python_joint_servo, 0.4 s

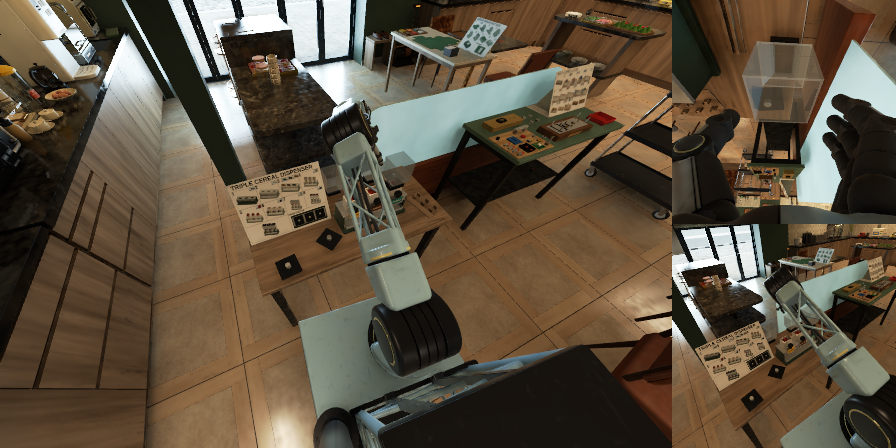R joints -1 67 -33 56 8 53 -22, 938 -320 184, 5 -42 -91, 99 11 0, 121, tips 0 -74 176, 30 71 179, 0 71 178, -30 71 178. Torso joints 555. Base. Camera 10 181 938, 57 -18 -80, -30 -96 0
arm.servo_j([-0.019, 1.170, -0.582, 0.979, 0.148, 0.920, -0.386])
arm.gripper.move(0.121)
arm.move_thumb(0.000, -0.074, 0.176)
arm.move_index(0.030, 0.071, 0.179)
arm.move_middle(0.000, 0.071, 0.178)
arm.move_ring(-0.030, 0.071, 0.178)
torso.move(0.555)
base.move(0.000, 0.000, 0.000)

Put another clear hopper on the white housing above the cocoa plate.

arm.servo_j([-0.021, 1.223, -0.576, 0.979, 0.146, 0.876, -0.360])
arm.gripper.move(0.122)
arm.move_index(0.030, 0.071, 0.178)
arm.move_ring(-0.030, 0.072, 0.178)
